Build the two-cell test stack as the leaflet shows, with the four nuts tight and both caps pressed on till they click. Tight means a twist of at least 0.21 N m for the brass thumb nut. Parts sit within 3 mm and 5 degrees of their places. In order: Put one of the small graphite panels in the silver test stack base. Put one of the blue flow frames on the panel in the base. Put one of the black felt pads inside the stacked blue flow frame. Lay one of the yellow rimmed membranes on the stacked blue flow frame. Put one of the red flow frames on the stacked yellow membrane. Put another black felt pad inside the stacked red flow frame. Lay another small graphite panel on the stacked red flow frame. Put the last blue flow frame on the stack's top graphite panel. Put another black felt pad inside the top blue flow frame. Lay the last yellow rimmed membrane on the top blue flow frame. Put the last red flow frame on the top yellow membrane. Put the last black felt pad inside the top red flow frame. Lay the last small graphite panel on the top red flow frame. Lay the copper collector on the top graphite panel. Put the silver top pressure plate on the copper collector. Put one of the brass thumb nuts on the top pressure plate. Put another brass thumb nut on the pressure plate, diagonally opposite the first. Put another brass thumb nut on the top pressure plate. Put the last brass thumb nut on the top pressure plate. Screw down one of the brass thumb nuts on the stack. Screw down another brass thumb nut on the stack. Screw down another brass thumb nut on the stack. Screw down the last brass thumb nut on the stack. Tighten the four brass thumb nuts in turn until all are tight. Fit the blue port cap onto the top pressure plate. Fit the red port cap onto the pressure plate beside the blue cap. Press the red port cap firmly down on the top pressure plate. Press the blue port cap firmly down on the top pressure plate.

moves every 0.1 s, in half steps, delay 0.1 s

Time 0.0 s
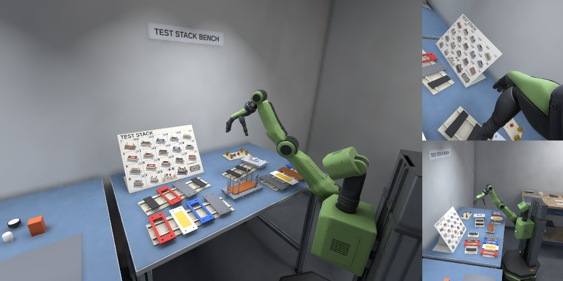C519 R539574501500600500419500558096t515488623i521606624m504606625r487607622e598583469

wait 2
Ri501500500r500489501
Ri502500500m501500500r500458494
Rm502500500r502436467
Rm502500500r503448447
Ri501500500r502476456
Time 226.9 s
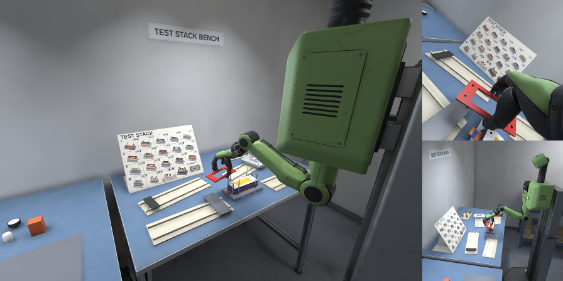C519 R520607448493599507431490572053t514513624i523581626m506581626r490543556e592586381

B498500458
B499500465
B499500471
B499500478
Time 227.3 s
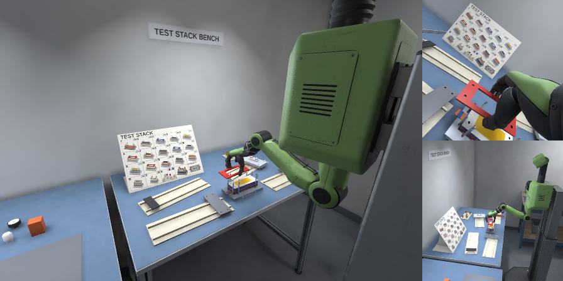C519 R534607454494599508440490580053t514513624i523581626m506581626r490543556e597586378

B499500484
R498500499 B500500491
hold
hold
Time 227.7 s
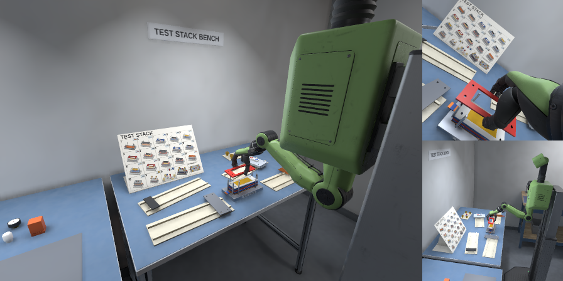C519 R539607455494599508444490582053t514513624i523581626m506581626r490543556e598586377

hold
hold
R505502503
R512508505502502500500
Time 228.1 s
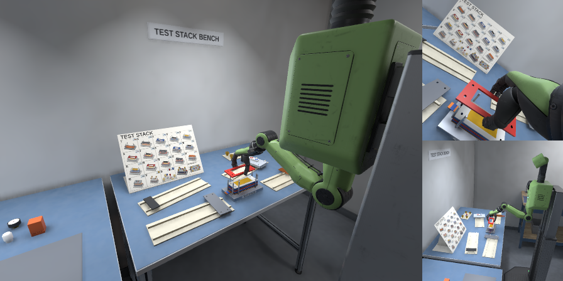C519 R538607455494599508444490582053t514513624i523581626m506581626r490543556e598586378

R518514508502506500500
R521516509500506500500
R514514509500504500500
R509514504
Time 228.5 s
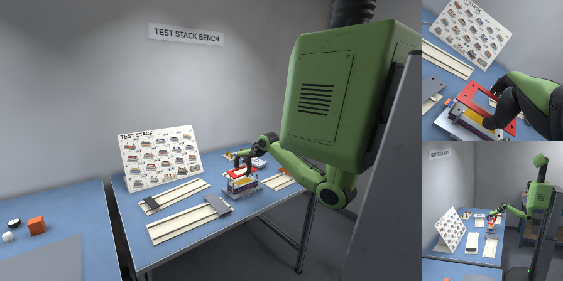C519 R542610457494599509447489584053t514513624i523581626m506581626r490543556e602586378

R504512501
R502508500500500500500
R503504497
R505502495
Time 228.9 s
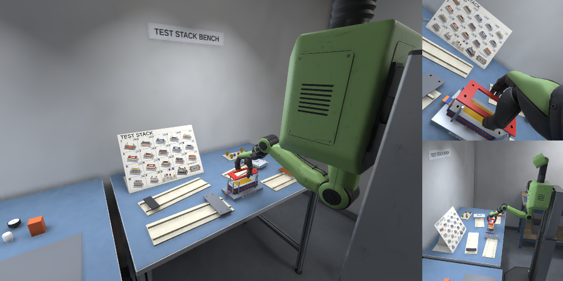C519 R543612457495599509447489584053t514513624i523581626m506581626r490543556e603586377

R503502497495500497500
R500504500492500494500
R499506502
R497504503498500499500
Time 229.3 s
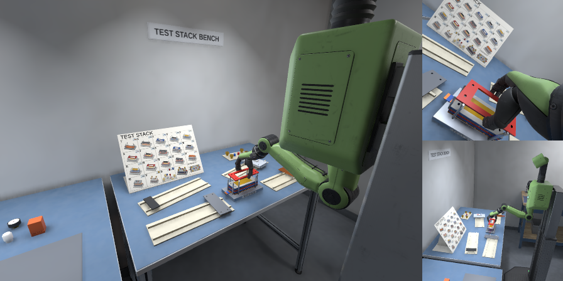C519 R543613457498600506447494584053t514513624i523581626m506581626r490543556e602586379

hold
hold
hold
R500504500505500503500
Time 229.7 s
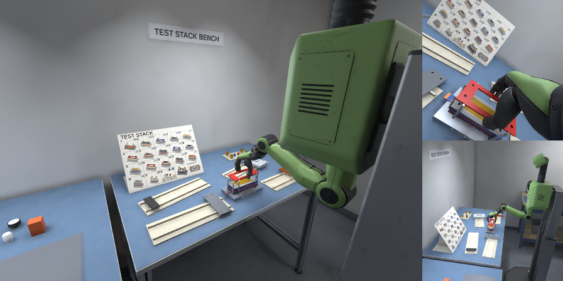C519 R543613457498600505447494585053t514513624i523581626m506581625r490543556e602586379

R501510498508500506500
R501508498505500505500
R501506498
R500508500
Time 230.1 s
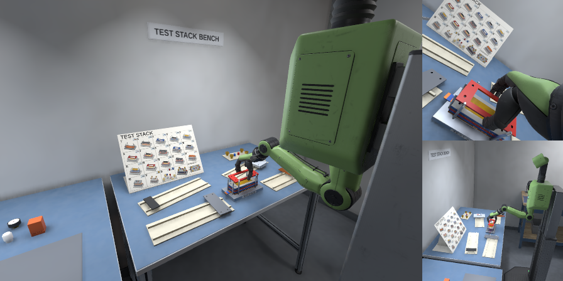C519 R543615457495599509447490584053t514513624i523581626m506581625r490543556e604586377

R500510500498500499500
R498512500490500492500t501516498
R497512503483500488500
R499520502488500491500
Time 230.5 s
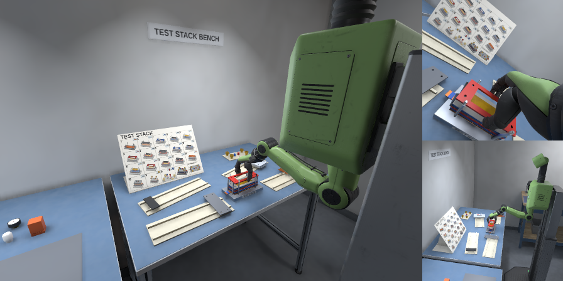C519 R543617457500600502447498585053t514513624i523581626m506581625r490543556e601586380

R500526502495500495500
R500522500498500499500
R500514500
hold
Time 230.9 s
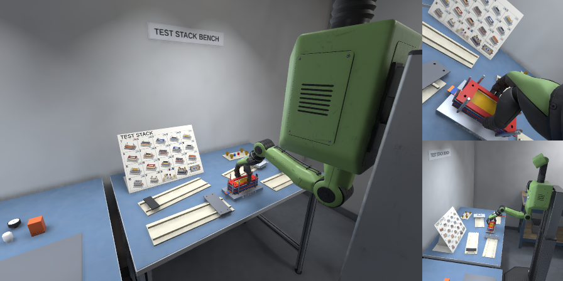C519 R543622457502600499447502585053t514513624i523581626m506581625r490543556e600586380

hold
R500500500
hold
Rt501512499i500496500m500493499
Rt500504500i500499500m500498500
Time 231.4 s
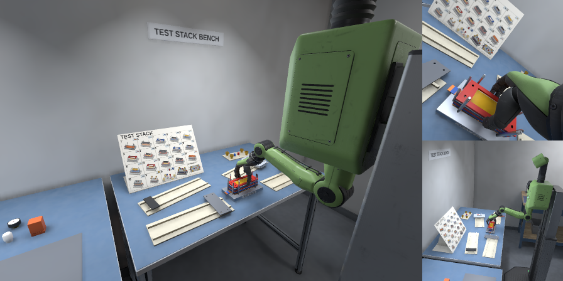C519 R543622457502600499447501585053t514513624i523581626m506581625r490543556e600586380

Rt500499500i500501500m500501500
Rt500498500i500502500m500502500
Rt500497500i500503500m500503500
Rt500496500i500504500m500504500
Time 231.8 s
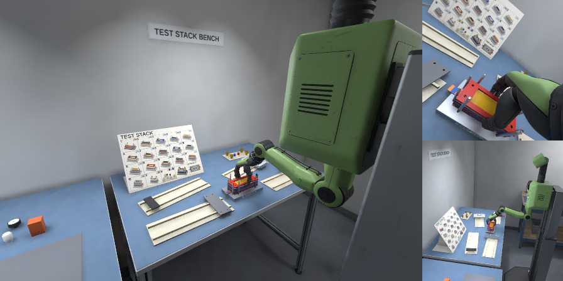C519 R543622457502600499447502585058t514510624i524583626m506583626r490543556e601586380

Rt500494500i500505500m500506500r500498504
Rr500499505
Rt501497500r500499505
Rr500499505
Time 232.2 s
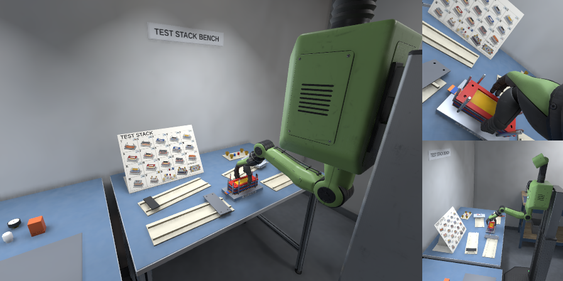C519 R543622457502600499447502585069t514505624i524588626m507589626r490542561e601586380

Rt501500500r500499505
R500492500r500499504
R500480500r500499502
R500456500
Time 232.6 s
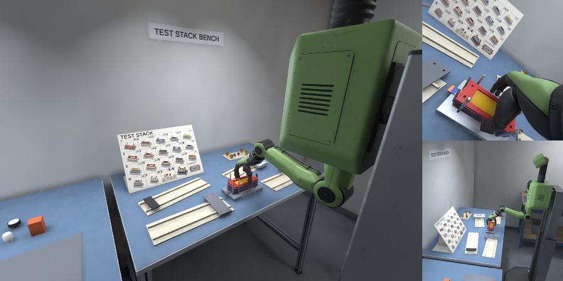C519 R543620457502600499447501585069t515505624i524588626m507589626r490541566e600586381

R500436500
R500440500
R500458498500500500500
R500480500
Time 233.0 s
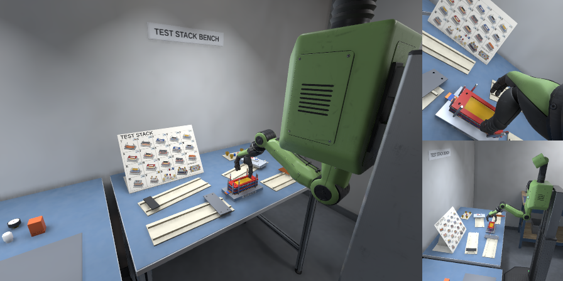C519 R543609457502600500447501585069t515505624i524588626m507589626r490540566e599586383

R498494500
hold
R500500500
R500500500
B500500503
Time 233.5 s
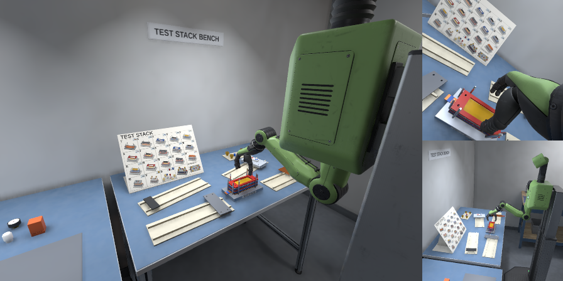C519 R543608457502600500447501585069t515505624i524588626m507589626r490540566e598586384

B500500510
B500500519
B500500527
R498500499 B500500535
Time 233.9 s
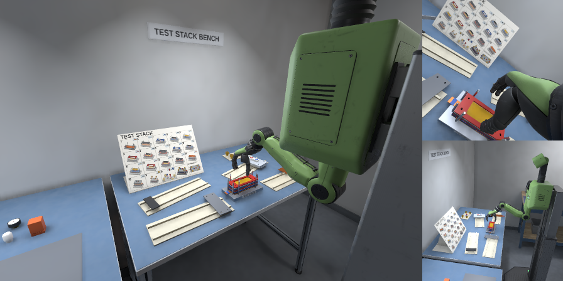C519 R537608455502600500443501582069t515505624i524588626m507589626r490540566e596586385

B500500542
B500500548
B500500554
B500500560
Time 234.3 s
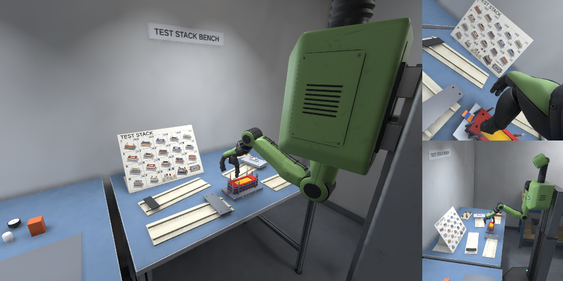C519 R521608449502600500432501573069t515505624i524588626m507589626r490540566e589586388

R498500500 B500500565
B500500569
R498500499500498500500 B500500573
R500500498 B500500577
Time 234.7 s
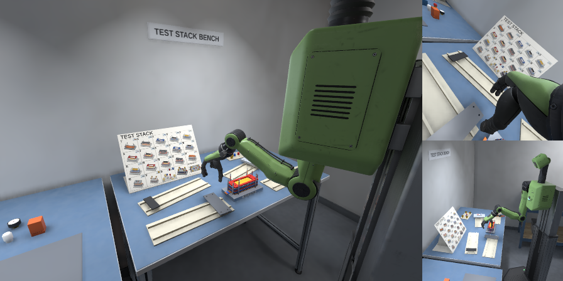C519 R499608436502600501418501557069t515505624i524588626m507589626r490540566e578586390

B500500580
B500500582
B500500583
B500500583
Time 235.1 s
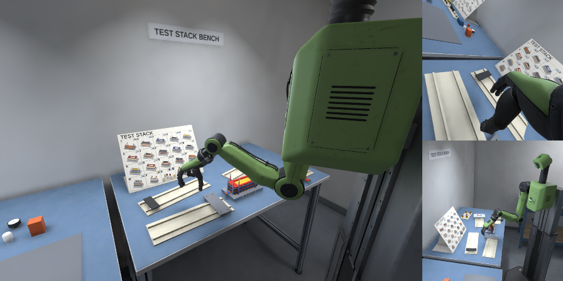C519 R477608415502600501406501535069t515505624i524588626m507589626r490540566e566586390

B500500584
B500500583
R500500498500500500500 B500500581
B500500579
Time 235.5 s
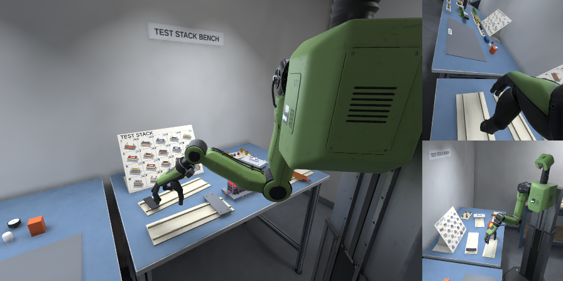C519 R461608389501600501401501511069t515505624i524588626m507589626r490540566e553586387

B500500575
B500500571
B500500567
B500500562
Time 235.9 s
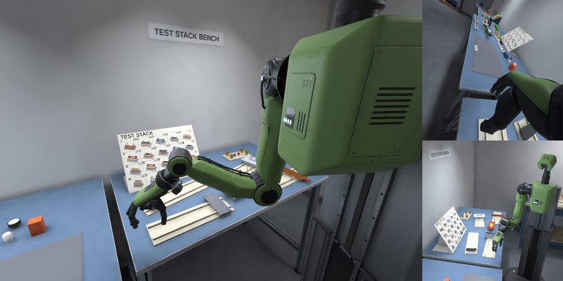C519 R453608363501600502401501489069t515505624i524588626m507589626r490540566e543586381

R500500502 B500500556
B500500550
B500500544
B500500537
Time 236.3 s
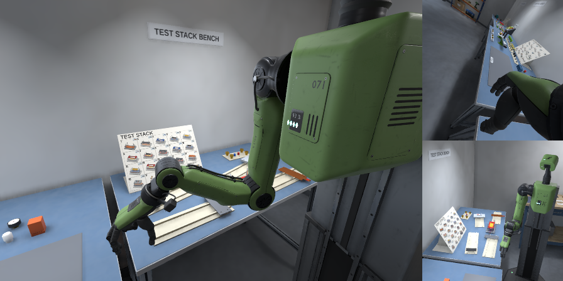C519 R451608345501600502403501474069t515505624i524588626m507589626r490540566e537586376

B500500529
B500500522
B500500514
R500500502 B500500506
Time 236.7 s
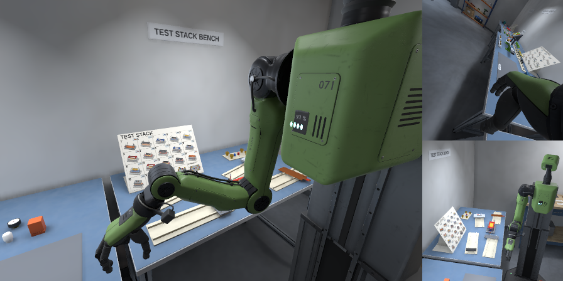C519 R450608336501600502406501467069t515505624i524588626m507589626r490540566e534586374

hold
hold
hold
R500500500500500500500 B500500497
B500500487
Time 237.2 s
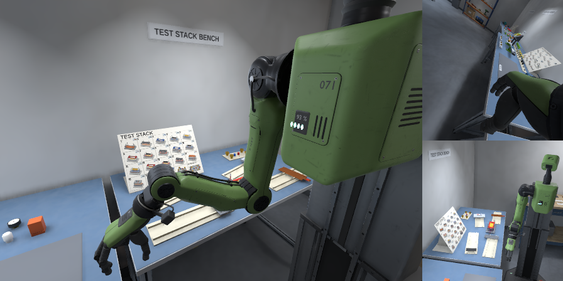C519 R451608336500600502406501467069t515505624i524588626m507589626r490540566e534586374

B500500476
B500500474
B500500484
hold
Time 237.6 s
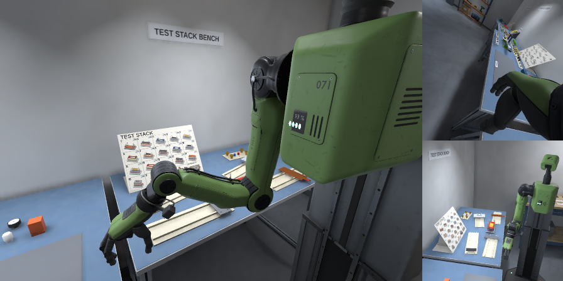C519 R451608344501600502404501473069t515505624i524588626m507589626r490540566e536586376

hold
R500500498
hold
hold
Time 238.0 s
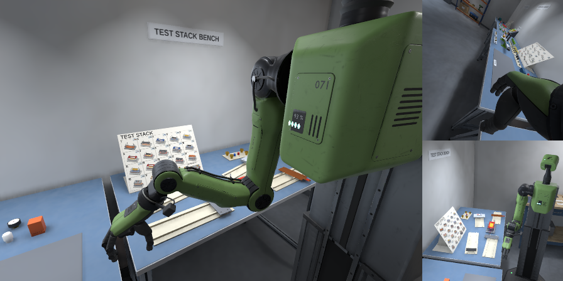C519 R451608344501600502404501473069t515505624i524588626m507589626r490540566e536586376

R495504512499508496500t500503500i500498500m500497500
R488510526498520492500t500511500i500490500m500489500
R480516544497532488500t500504500i500499500m500498500
R475520559496544484500i500499500m500498500
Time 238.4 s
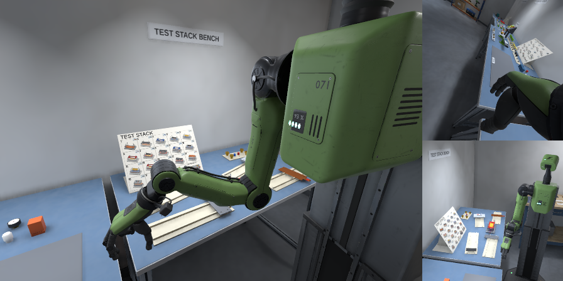C519 R449610348505600501402505483057t515511625i524583626m507583626r490540566e533585380

R474522566498550484500t500503500i500496500m500496500
R475520568498552484500i500496500m500495500
R477518567499552488500i500496500m500495500
R479518567500552490500
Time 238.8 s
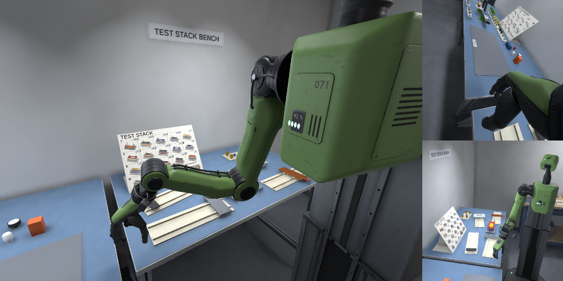C519 R444614361516599495403517519051t515514625i524580626m507580626r490540566e525583389

R481516566502552489500t500507499i500496499m500495499r500500499
R483516566502552489500t500501500i500498500m500498500r500500501
R482516564502552491500t500506499i500496499m500496499r500500499
R486516563503552493500t500498500i500500501m500502500r500500501
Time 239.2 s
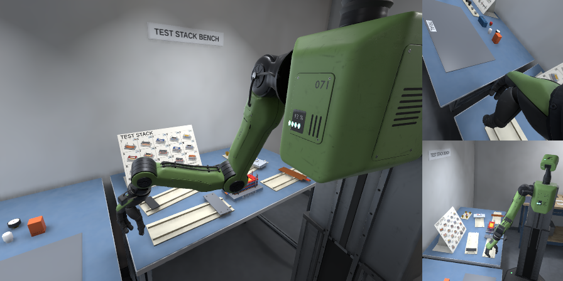C519 R440618374520597487420524555044t515517624i524578625m506576625r490540566e518580394

R488514562504552493500i500501500
R490512562505552495500i500501500
R490512562505552497500
R493512559507552496500
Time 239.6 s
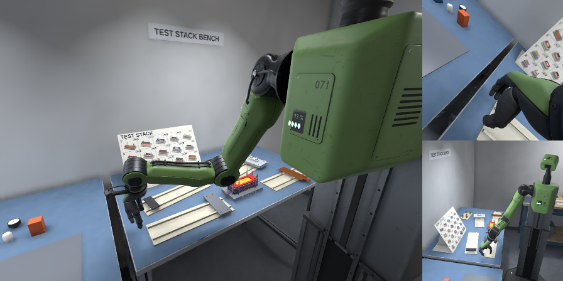C519 R437622387519597482448525582046t515516624i524578625m507578625r490540566e512576398

R495510559507552496500
R495510557509552496500
R497508556510552498500
R500508553510552498500
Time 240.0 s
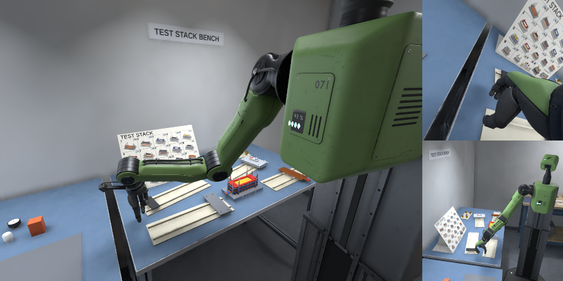C519 R436624399514597481485521597046t515516624i524577625m507578625r490540566e505573400

R503506555512552499500
R502504553512552499500
R504504550515552501500
R506502550515550501500
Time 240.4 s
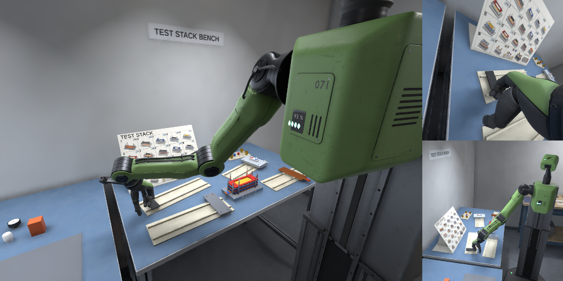C519 R436626411508598485524513596046t515516624i524577625m507578625r490540566e499569400

R508502550516550500500
R511500547516550500500
R513498544517550502500
R512496542517546502500
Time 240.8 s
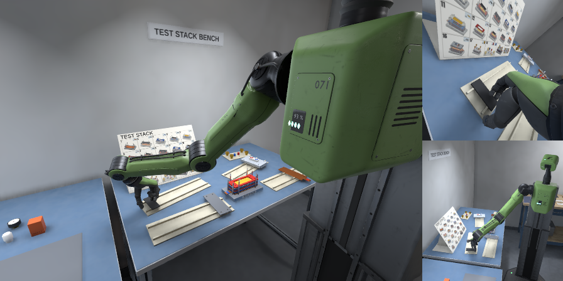C519 R437626421504600494558503581046t515516624i524577625m507578625r490540566e493564401

R510496533513534501500
R508498519508522500500
R506498507504510501500
R502498501
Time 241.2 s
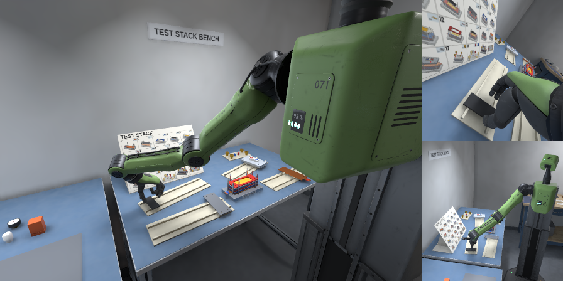C519 R439626428502600502576497565046t515516624i524577625m507578625r490540566e489561401

R502500501500500500500
R500500500
hold
hold
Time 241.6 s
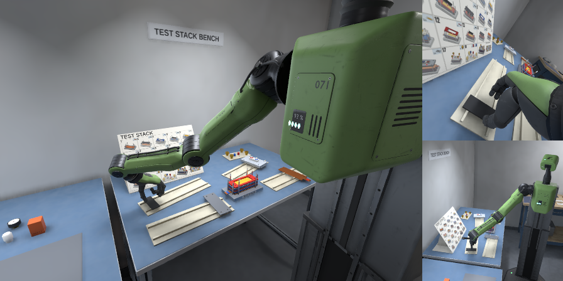C519 R439626428502600503576497565046t515516624i524577625m507578625r490540566e489561401

R500506498
R497516497499500502500
R497526495497498503500
R497530495497498503500
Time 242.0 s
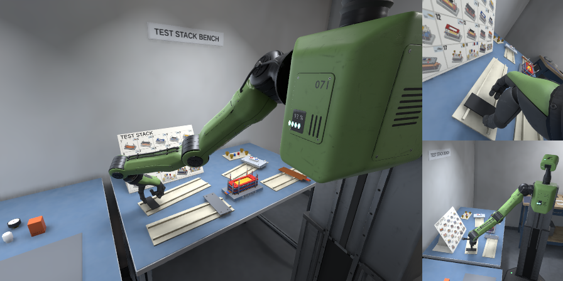C519 R438629427501600501575498566046t515516624i524577625m507578625r490540566e489561400

R499524496
R500514500498500500500
hold
hold
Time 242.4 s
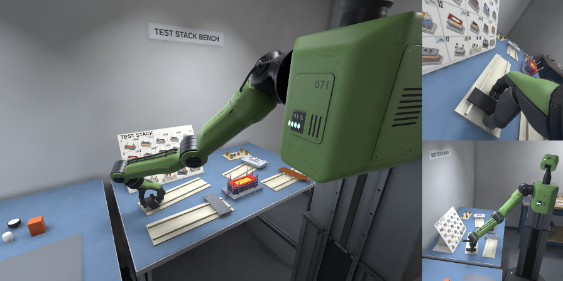C519 R438633427501600500575500566046t515516624i524577625m507578625r490540566e488561399

R500500500
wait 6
Rt500509500i500492500m500492500
Rt500512500i500488500m500488500
Rt500511500i500489500m500488500
Rt500503500i500500499m500500499r500500499
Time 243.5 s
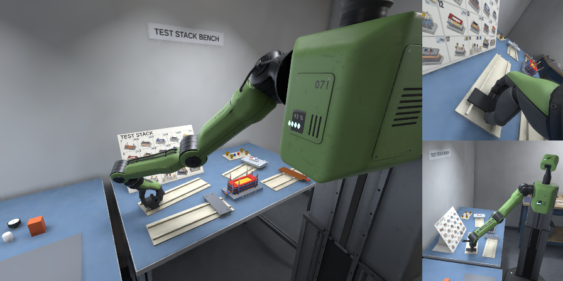C519 R438633427500600500575500566033t515522625i524570626m507570626r490540566e488561399

Rt501508498i499500499m500500498r500500497
Rt501512497i499498499m499499498
Rt501510498m499496499r500500497
Rt500510498i500493499m500493499r500500497
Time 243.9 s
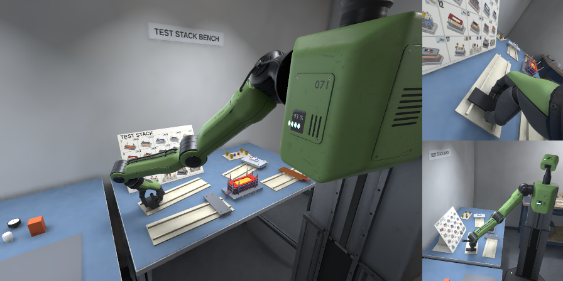C519 R438633427500600500575500566033t515525624i523572625m506572625r490540563e488561399

R500496500t500509498
R500490500502500500500r500500497
R500480500502498500500t501510498r500500497
R500470500501492498500
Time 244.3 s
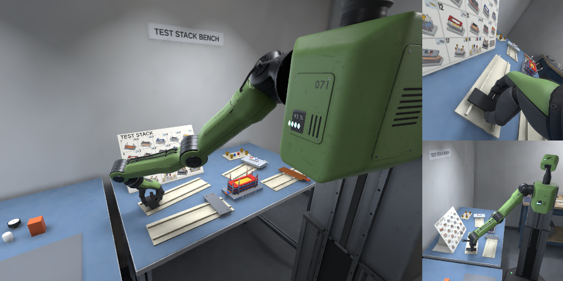C519 R438631427501600501575499566032t515524624i524571625m507571625r490540560e489561400

R501470498500484498500t501511498m499495498r500501497
R503482495496474499500
R503490493493464497500
R504492491491456496500r500501499
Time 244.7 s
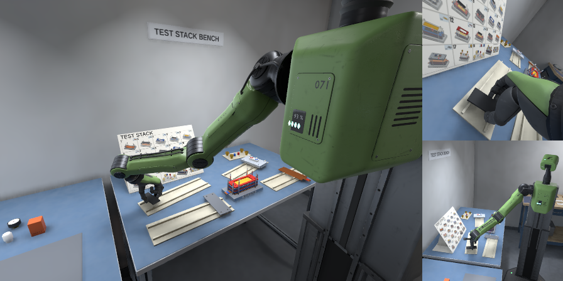C519 R438626426502600498561500579032t515523624i524571625m506571625r490541557e495565403

R507492486491452496500
R510492481493448496500
R511490477493446496500r499501499
R512488474493444496500
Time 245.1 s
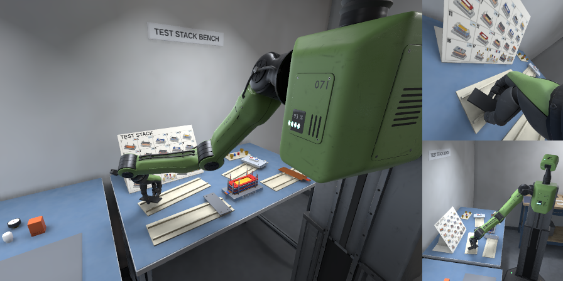C519 R441624422507600494527504596032t515523624i524571625m506571625r490542556e504569408

R512486473495446495500
R513484470495446495500
R517484467497446495500
R519484467499446494500
